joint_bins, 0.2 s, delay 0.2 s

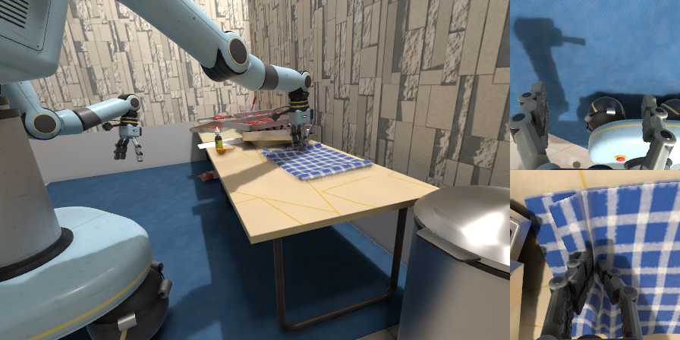R joints 70 15 35 12 -79 30, 705 -401 345, 8 0 -100, -67 -74 -6, 3. L joints 32 0 93 0 -114 0, 465 241 319, -24 0 -97, 0 -100 0, 104. Torso joints 50. Camera -158 -704 582, 82 47 -32, 48 -88 -7

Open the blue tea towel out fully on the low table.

126 129 136 129 122 129 10 128 128 128 128 128 128 255 128
